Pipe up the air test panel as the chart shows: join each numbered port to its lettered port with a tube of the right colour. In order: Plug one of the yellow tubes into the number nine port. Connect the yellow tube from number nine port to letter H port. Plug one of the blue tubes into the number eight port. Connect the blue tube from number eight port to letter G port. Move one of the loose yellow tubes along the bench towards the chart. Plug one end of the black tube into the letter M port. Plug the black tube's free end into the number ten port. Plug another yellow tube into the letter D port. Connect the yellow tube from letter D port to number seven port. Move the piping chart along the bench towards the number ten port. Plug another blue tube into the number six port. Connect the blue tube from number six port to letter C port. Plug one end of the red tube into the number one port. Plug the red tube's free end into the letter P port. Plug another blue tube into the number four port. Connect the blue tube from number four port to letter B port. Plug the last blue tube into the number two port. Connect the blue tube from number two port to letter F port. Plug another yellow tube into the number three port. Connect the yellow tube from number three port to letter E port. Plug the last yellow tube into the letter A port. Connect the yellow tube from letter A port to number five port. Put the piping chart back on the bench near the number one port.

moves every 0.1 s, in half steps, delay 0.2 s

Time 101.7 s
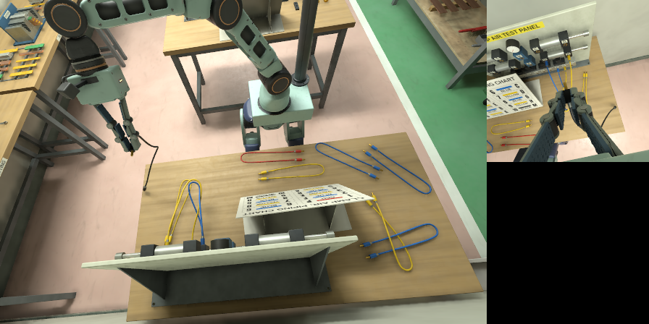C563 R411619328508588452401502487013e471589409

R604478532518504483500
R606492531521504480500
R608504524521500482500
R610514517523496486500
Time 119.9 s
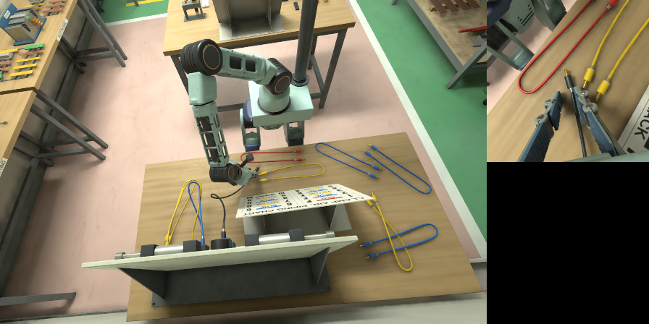C563 R479736354527588538581501441026e455609385

hold
R516510503
R522510497
R522510497502500499500
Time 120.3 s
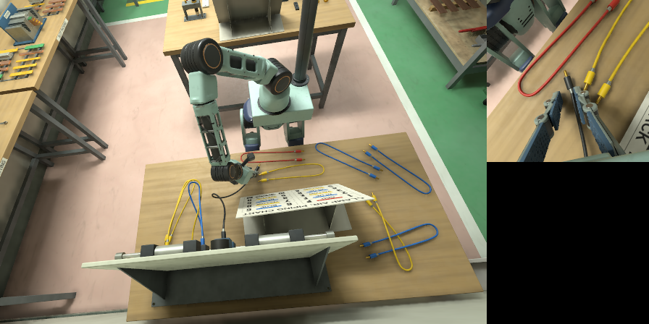C563 R479737354527588538581501441026e455609386

R517510500
R518510511
R522510520
R523510530
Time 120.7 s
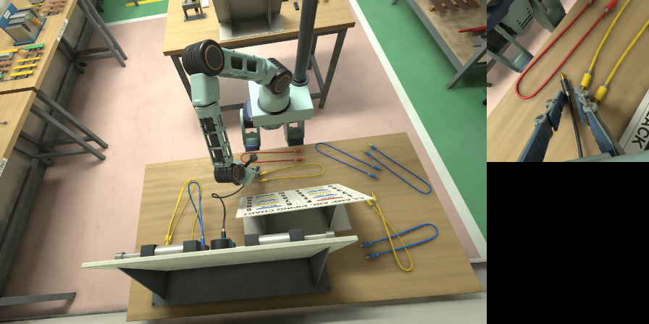C563 R482737354526588539581502441026e457609384

R517510532
R511510526
hold
hold
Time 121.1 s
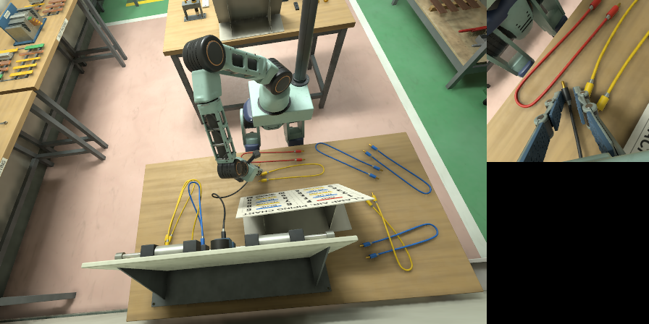C563 R484737357527589538581501441025e458607386

hold
R506510511504500499490
R506510511504500499490
R506510511502500499490
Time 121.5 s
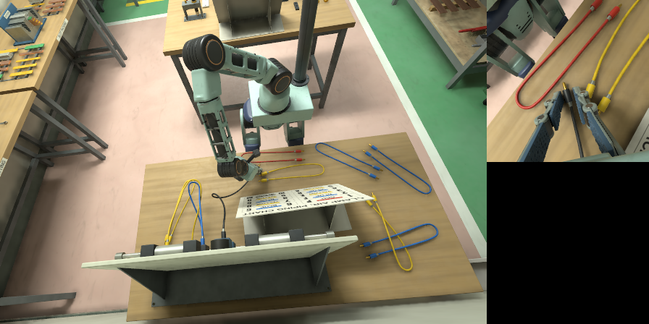C563 R484737358527588538580501441025e457607386

R503510509502500499483
hold
hold
hold
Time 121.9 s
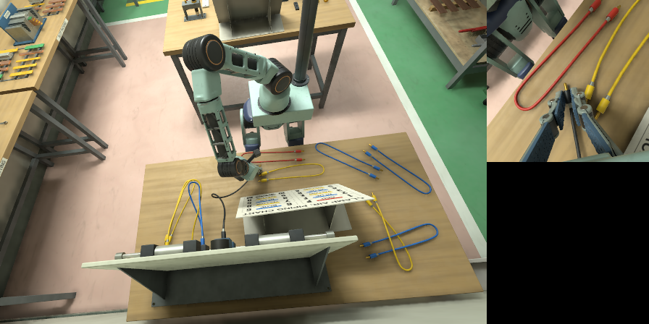C563 R485737358528588538580501440013e457607386

hold
R501496508504500501500
R498470507511500501500
R494438500513506500500
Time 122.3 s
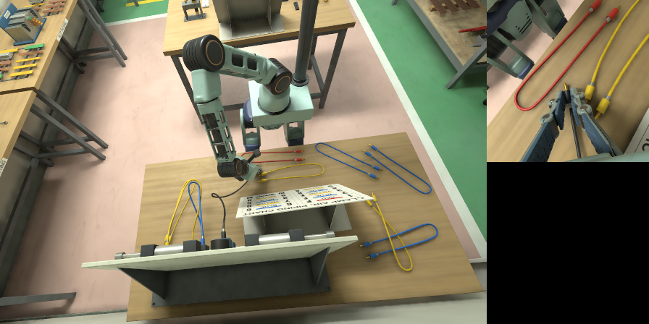C563 R485737358528588538580501440013e457607386

R486414496516514499500
R477414500516522499500
R470420498515530499500
R463428491511536501500
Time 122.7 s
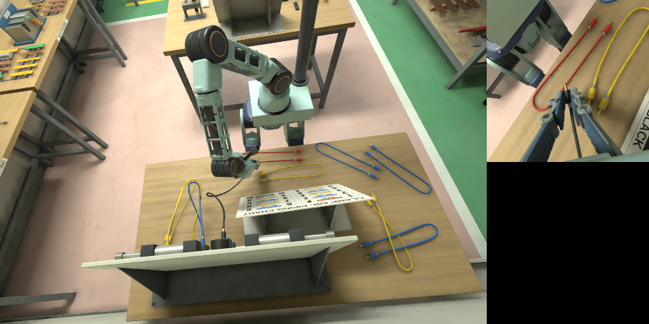C563 R483723358531584545576507435013e460603389

R461444484506536500500
R457454474503536501500
R453460468501538504500
R453464461500538506500
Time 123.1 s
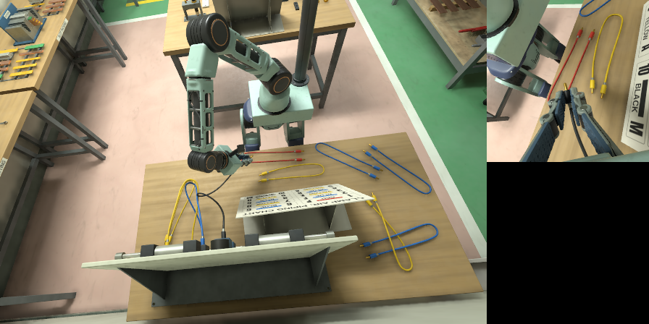C563 R475709356541582541557512419013e462599395

R454470459498536507500
R455472454499536509500
R452474453497536510500
R453476450497536510500
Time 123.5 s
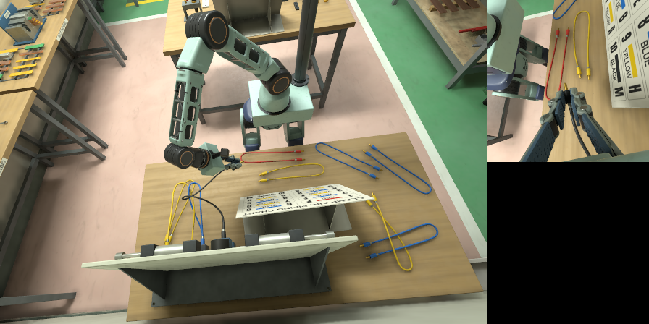C563 R465701347547584528532513406013e461598398

R453476450499536509500
R454478446499536509500
R453478444499536509500
R453478444498536507500
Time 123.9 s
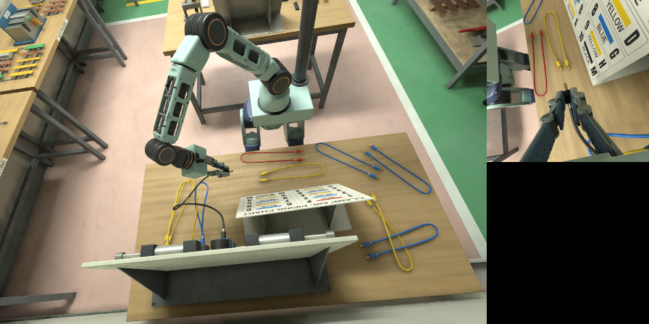C563 R455695337547587514504513401013e460598398

R453480444500536506500
R451482438499538504500
R453482436499538503500
R451484438498538501500
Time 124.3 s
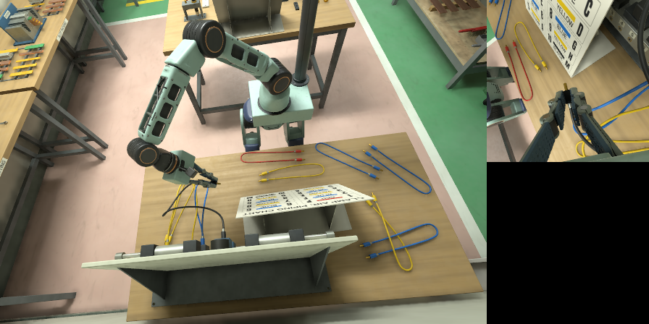C563 R445690324545589501477513404013e458601395

R453484436496536499500
R451486432495536498500
R453490431495536498500
R453494431494538496500
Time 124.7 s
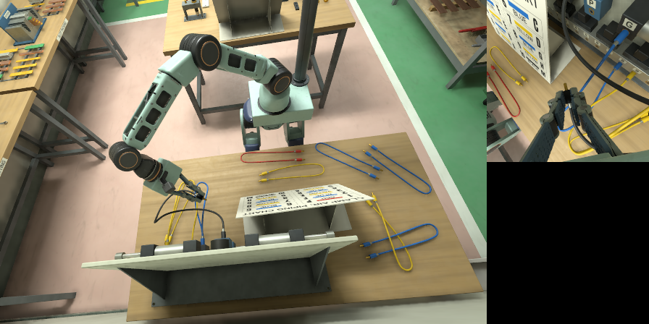C563 R434687310544589488451512413013e455607390

R458500438494538496500
R464510445495538498500
R471520453497536499500
R478530461499538498500
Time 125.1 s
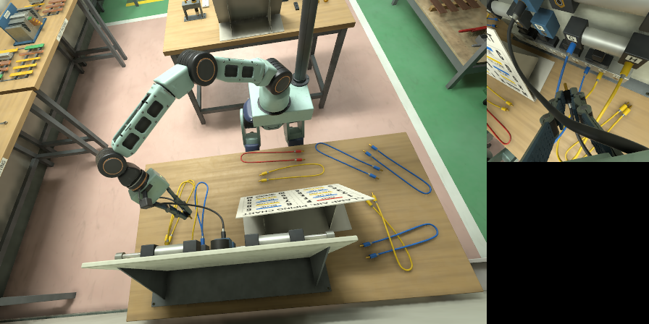C563 R425686296541587473430512430013e450615384

R486544473501538497500
R494558483502538499500
R497570491504536501500
R492580490501536504500
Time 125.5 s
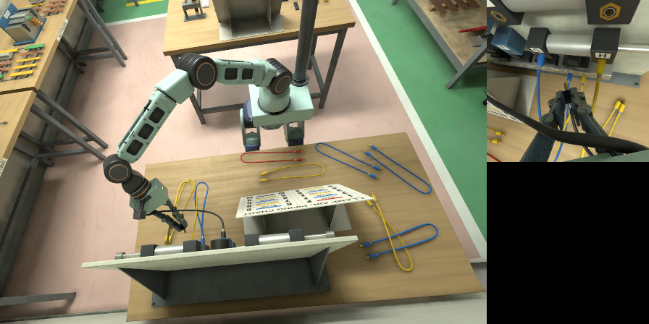C563 R421694288534586463413513452013e450617382

R482584485498534507500
R473578484495532510500
R468570481494526513500
R467558484494520515500
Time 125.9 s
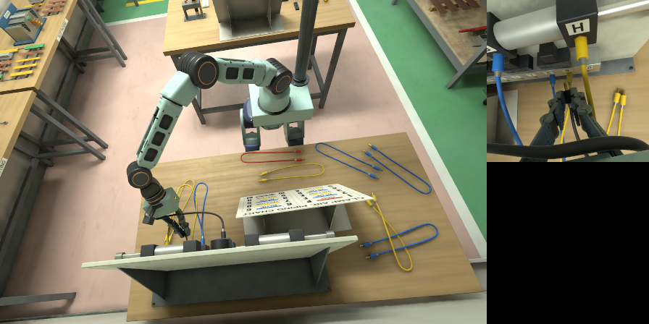C563 R418711285521587455403511476013e451615382

R470546485494516513500
R480532490496510508500
R490512495499504504500
R497502499
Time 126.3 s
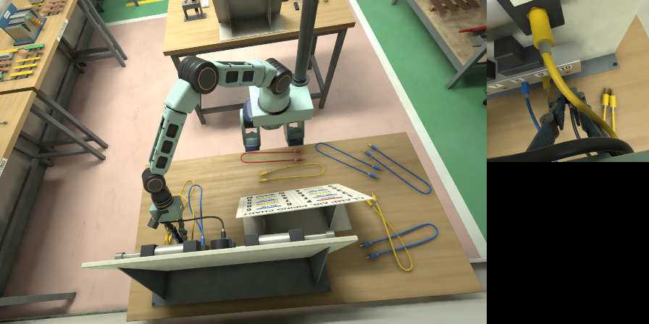C563 R411723282506586449400501490013e451618380

hold
hold
hold
R498494488508500499500
R495490479517502500500
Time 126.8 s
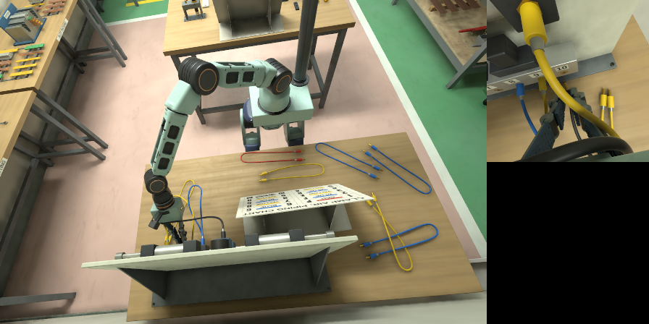C563 R411724282504586449400500491013e451618379

R499494477
R502498482504500501500
R502498487
R502500489503500501500
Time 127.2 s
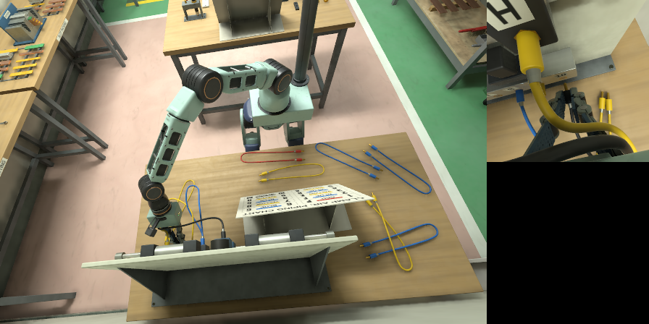C563 R410722278504589456400500492013e454621373

R504500486
R504498486
R504498482
R504496473
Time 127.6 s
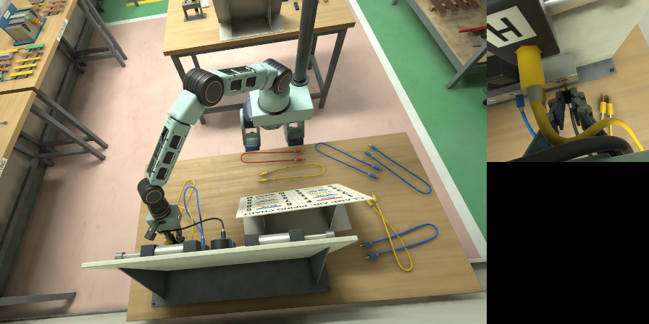C563 R410722276504590456400500493013e454622372

R504494467
R505494465
R504494467
R504494473
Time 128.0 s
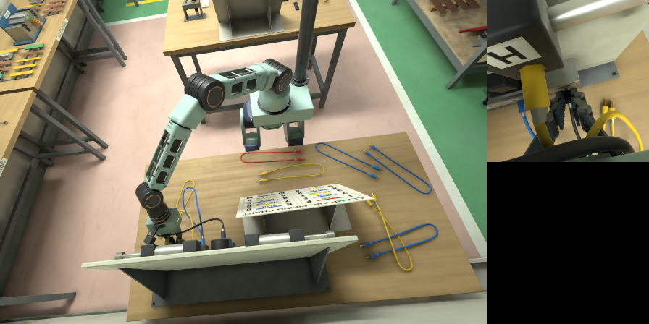C563 R411722274504590457400501492013e455625369

R503498484
R502500495
R501500497
R501500497
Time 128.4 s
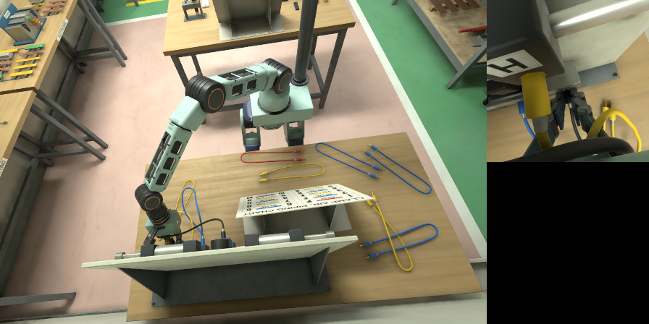C563 R411722273504590458400501492013e455626368

hold
hold
R501500497501500502510
R501500497501500502506
hold
